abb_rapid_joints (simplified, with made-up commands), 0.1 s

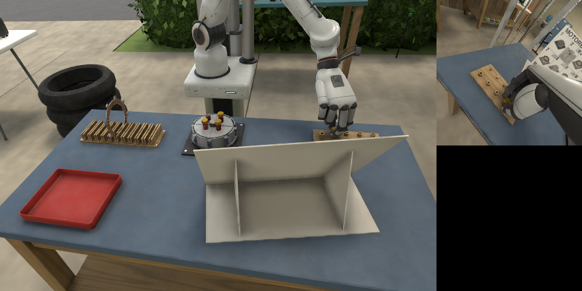R joints -57 24 104 -57 35 67, 464 506 36, 0 0 -100, 94 33 0, 11, tips 21 49 177, 34 81 178, 9 81 178, -15 61 79, -31 60 72. Torso joints 475. Base. Camera 1304 316 636, -75 -19 -64, -19 98 -7
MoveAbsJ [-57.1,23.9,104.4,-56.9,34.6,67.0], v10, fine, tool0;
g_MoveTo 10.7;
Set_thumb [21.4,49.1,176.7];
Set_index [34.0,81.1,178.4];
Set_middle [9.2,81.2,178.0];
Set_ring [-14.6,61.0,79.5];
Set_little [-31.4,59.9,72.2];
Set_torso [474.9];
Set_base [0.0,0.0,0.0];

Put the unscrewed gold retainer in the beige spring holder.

MoveAbsJ [-57.2,24.3,104.6,-57.6,34.2,68.1], v30, fine, tool0;
g_MoveTo 0.0;
Set_thumb [23.3,59.8,173.7];
Set_index [32.2,73.7,175.8];
Set_middle [9.2,78.6,177.0];
Set_ring [-14.1,60.7,78.9];
Set_little [-30.8,59.8,72.2];
